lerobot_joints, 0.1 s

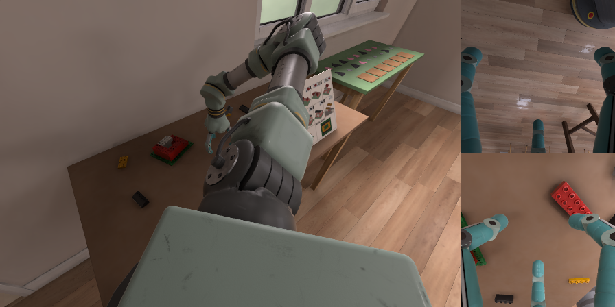R joints 43 108 -80 105 -101 61 31, 208 -617 855, 0 0 -100, -63 77 0, 86, tips 0 -51 146, 44 26 147, -44 25 146. L joints 110 39 66 113 -70 -115 -27, 51 607 1086, 0 0 -100, 0 -100 0, 142, tips 0 82 147, 71 -41 147, -71 -41 147. Torso joints 368. Base. Head -78 47. Camera 40 -78 1402, 14 -66 -73, -98 -21 0
{"right_j1.pos": 42.7, "right_j2.pos": 108.1, "right_j3.pos": -79.9, "right_j4.pos": 105.0, "right_j5.pos": -101.3, "right_j6.pos": 61.2, "right_j7.pos": 30.7, "right_grip.pos": 60, "right_thumb_x.pos": 0.0, "right_thumb_y.pos": -50.8, "right_thumb_z.pos": 146.3, "right_index_x.pos": 44.3, "right_index_y.pos": 25.6, "right_index_z.pos": 146.7, "right_middle_x.pos": -43.8, "right_middle_y.pos": 25.1, "right_middle_z.pos": 146.5, "left_j1.pos": 109.8, "left_j2.pos": 38.6, "left_j3.pos": 66.4, "left_j4.pos": 113.0, "left_j5.pos": -70.4, "left_j6.pos": -114.9, "left_j7.pos": -27.4, "left_grip.pos": 100, "left_thumb_x.pos": 0.0, "left_thumb_y.pos": 82.0, "left_thumb_z.pos": 146.6, "left_index_x.pos": 71.1, "left_index_y.pos": -41.0, "left_index_z.pos": 146.5, "left_middle_x.pos": -71.1, "left_middle_y.pos": -41.0, "left_middle_z.pos": 146.5, "t1.pos": 368.2, "forward.pos": 0.0, "left.pos": 0.0, "turn_left.pos": 0.0, "pan.pos": -77.8, "tilt.pos": 47.2}

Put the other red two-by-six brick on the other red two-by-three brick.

{"right_j1.pos": 45.0, "right_j2.pos": 111.3, "right_j3.pos": -91.3, "right_j4.pos": 105.3, "right_j5.pos": -97.9, "right_j6.pos": 51.1, "right_j7.pos": 38.8, "right_grip.pos": 61, "right_thumb_x.pos": 0.0, "right_thumb_y.pos": -51.5, "right_thumb_z.pos": 146.2, "right_index_x.pos": 44.6, "right_index_y.pos": 25.8, "right_index_z.pos": 146.8, "right_middle_x.pos": -44.2, "right_middle_y.pos": 25.3, "right_middle_z.pos": 146.5, "left_j1.pos": 109.7, "left_j2.pos": 38.5, "left_j3.pos": 66.5, "left_j4.pos": 113.0, "left_j5.pos": -70.3, "left_j6.pos": -114.8, "left_j7.pos": -27.4, "left_grip.pos": 100, "left_thumb_x.pos": 0.0, "left_thumb_y.pos": 82.0, "left_thumb_z.pos": 146.6, "left_index_x.pos": 71.1, "left_index_y.pos": -41.0, "left_index_z.pos": 146.5, "left_middle_x.pos": -71.1, "left_middle_y.pos": -41.1, "left_middle_z.pos": 146.5, "t1.pos": 368.8, "forward.pos": 0.0, "left.pos": 0.0, "turn_left.pos": 0.0, "pan.pos": -77.7, "tilt.pos": 47.2}
